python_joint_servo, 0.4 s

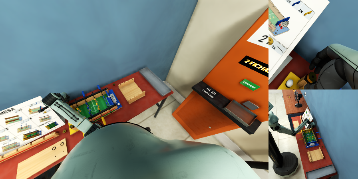R joints -35 31 83 -13 -80 21, 659 380 107, 0 1 -100, 97 22 0, 40, tips 20 26 148, 31 86 150, 8 85 149, -13 48 79. Torso joints 664. Base. Head -23 54. Camera 98 -28 815, 55 -23 -80, -38 -92 0
arm.servo_j([-0.619, 0.548, 1.448, -0.230, -1.393, 0.367])
arm.gripper.move(0.040)
arm.move_thumb(0.020, 0.026, 0.148)
arm.move_index(0.031, 0.086, 0.150)
arm.move_middle(0.008, 0.085, 0.149)
arm.move_ring(-0.013, 0.048, 0.079)
torso.move(0.664)
base.move(0.000, 0.000, 0.000)
head.move(-0.394, 0.935)

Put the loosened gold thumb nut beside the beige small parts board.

arm.servo_j([-0.724, 0.660, 1.250, -0.562, -1.580, 1.002])
arm.gripper.move(0.041)
arm.move_ring(-0.013, 0.048, 0.080)
